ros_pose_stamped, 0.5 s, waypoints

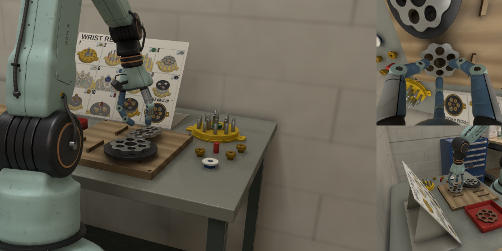R 365 -143 76, -7 -20 -98, 81 56 -17, 44, tips 0 -30 146, 26 15 146, -26 15 146. Base. Camera -703 -244 409, 95 -3 -31, -1 -100 6
pose: {position: {x: 0.3655, y: -0.1430, z: 0.0759}, orientation: {x: 0.456, y: 0.884, z: -0.105, w: 0.017}}
gripper: {position: 0.0441}
thumb: {thumb_x: 0.0000, thumb_y: -0.0302, thumb_z: 0.1463}
index: {index_x: 0.0258, index_y: 0.0152, index_z: 0.1462}
middle: {middle_x: -0.0258, middle_y: 0.0153, middle_z: 0.1464}
base: {forward: 0.0000, left: 0.0000, turn_left: 0.000}

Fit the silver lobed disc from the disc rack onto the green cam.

pose: {position: {x: 0.3658, y: -0.1477, z: 0.0477}, orientation: {x: 0.460, y: 0.881, z: -0.106, w: 0.017}}
gripper: {position: 0.0440}
thumb: {thumb_x: 0.0000, thumb_y: -0.0303, thumb_z: 0.1463}
index: {index_x: 0.0259, index_y: 0.0145, index_z: 0.1461}
middle: {middle_x: -0.0259, middle_y: 0.0153, middle_z: 0.1463}
base: {forward: -0.0001, left: -0.0001, turn_left: 0.000}
